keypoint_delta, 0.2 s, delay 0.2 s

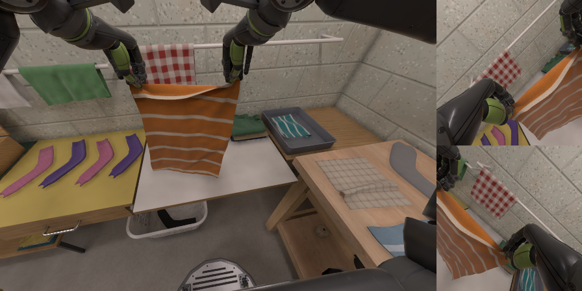R 34 147 390, -5 99 16, -34 -17 93, 0, tips 15 46 122, 22 53 125, 4 55 125, -13 49 122, -27 52 110. L -193 146 359, 0 99 17, -6 17 -98, 0, tips 16 -44 122, 21 -58 125, 4 -57 125, -12 -53 122, -27 -55 109. Base. Head -8 45. Camera 587, 0 71 71, 100 0 0

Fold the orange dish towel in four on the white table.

R500496498499500502499500501t502510496i499490496m500495498r500500500l500500500 L500496498499501497500500506t500488495i500509497m500504498r500500500l500500500 B500500500 E499500
